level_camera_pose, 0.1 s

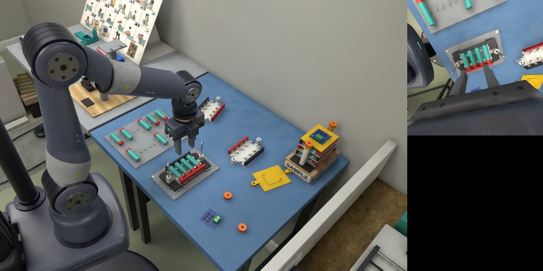R -25 751 720, 0 100 0, 76 0 65, 40. Base. Camera 878, 3 70 72, 100 -4 0
R494688430500600500576500565040 B500500500

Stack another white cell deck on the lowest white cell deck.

R502681434500600500589500545078
